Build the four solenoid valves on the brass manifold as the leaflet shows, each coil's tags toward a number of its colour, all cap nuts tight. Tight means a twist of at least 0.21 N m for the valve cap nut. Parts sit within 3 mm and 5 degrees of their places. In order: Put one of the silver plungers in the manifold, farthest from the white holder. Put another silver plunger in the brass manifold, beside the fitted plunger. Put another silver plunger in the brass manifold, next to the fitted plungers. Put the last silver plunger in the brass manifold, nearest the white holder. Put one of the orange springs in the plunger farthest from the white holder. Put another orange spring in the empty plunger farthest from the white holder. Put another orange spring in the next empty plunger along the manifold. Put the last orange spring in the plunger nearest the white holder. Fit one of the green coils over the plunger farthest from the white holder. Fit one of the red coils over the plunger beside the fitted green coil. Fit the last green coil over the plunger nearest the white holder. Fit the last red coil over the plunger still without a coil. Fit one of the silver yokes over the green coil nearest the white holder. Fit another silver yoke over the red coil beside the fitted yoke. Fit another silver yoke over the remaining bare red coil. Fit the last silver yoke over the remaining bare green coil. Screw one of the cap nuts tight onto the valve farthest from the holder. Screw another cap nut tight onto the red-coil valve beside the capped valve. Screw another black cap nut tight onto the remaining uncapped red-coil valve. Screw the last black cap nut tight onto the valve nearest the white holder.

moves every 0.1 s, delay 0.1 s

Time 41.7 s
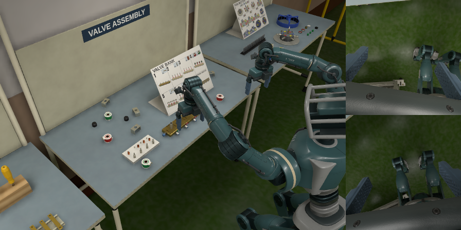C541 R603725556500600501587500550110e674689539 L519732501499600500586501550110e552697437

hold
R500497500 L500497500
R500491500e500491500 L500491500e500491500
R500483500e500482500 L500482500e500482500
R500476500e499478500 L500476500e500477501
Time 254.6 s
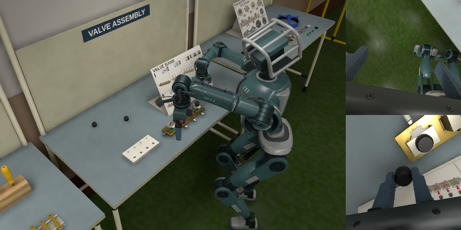C541 R537781615501600500421501439027e567742681 L507715476500600499516501599110e578680461

R467496451499455501500e461484459
R468497454499466501500
R475502465499481501500
R484506477
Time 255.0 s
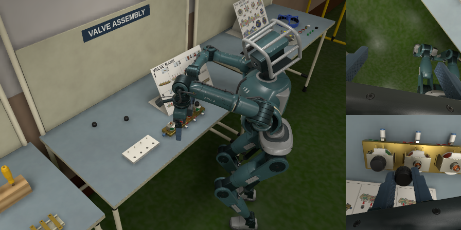C541 R525780597500600500460500408027e555738667 L507715476500600499516501599110e578681461

R492506489
R497504497500500500500
hold
hold
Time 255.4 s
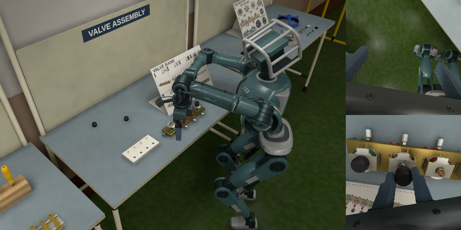C541 R522783593500600500462500407027e551739661 L507715476500600499516501599110e578681461

hold
R500501502500490500500
R500503503500479500500
R500506502500474500500
R500509501499474500500
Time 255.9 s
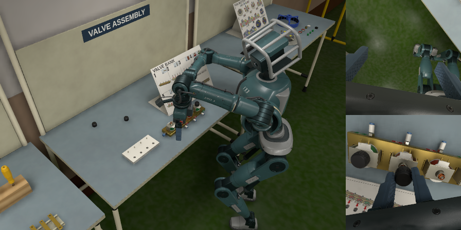C541 R522783594500600500482500402027e551740661 L507715476500600499516501599110e578681461

R500510500499474500500
R500509500500474500500e501500502
R501506500500474500500
R501503500500475500500
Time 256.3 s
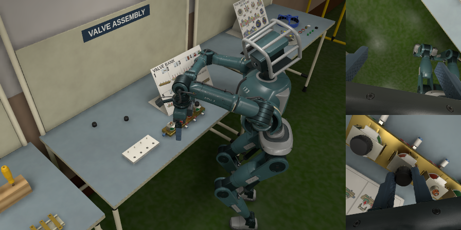C541 R522787594500600500516500401027e552741662 L507715476500600499516501599110e578681461

R501502501500474500500
R500501501500474500500
R499500501500474500500
R498500500500474500500
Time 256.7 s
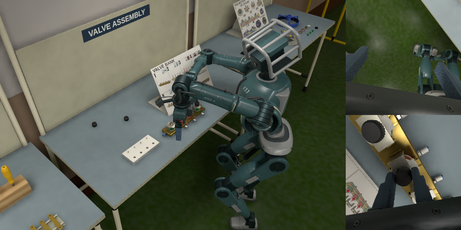C541 R522788594500600500557500418027e552741662 L507715476500600499516501599110e578681461

R499500499500474500500
R499500499500476500500
R500501499499485500500
R500502500
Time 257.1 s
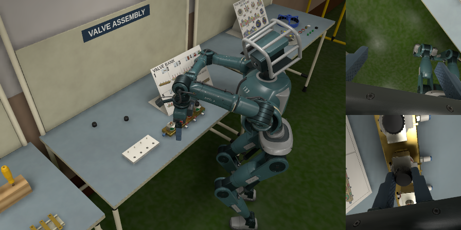C541 R522788594500600500581500441027e552741662 L507715476500600499516501599110e578681461

hold
hold
hold
R500501500501525500500
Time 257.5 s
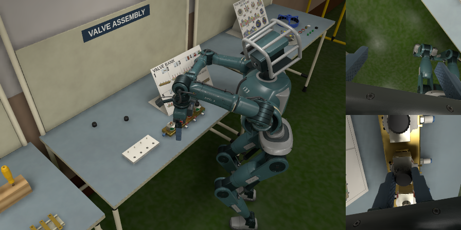C541 R522789594500600500583500445027e552742662 L507715476500600499516501599110e578681461

R500502500501550500500e500499500
R499502500500559500500
R499502500501560500500
R499502500501559500500
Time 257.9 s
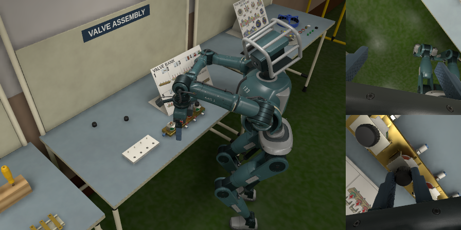C541 R522789594500600500517500402027e552742662 L507715476499600499516501599110e578680461

R499502500501560501500
R499502501501560501500
R499502501501560500500e500500500
R499502501501560500500
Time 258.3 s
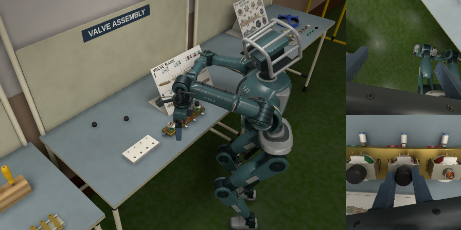C541 R522789593500600500434500425027e552743662 L507715476499600499516501599110e578680461

R499501501501560500500
R499501501501560500500
R499501501501560500500
R499501501501560500500
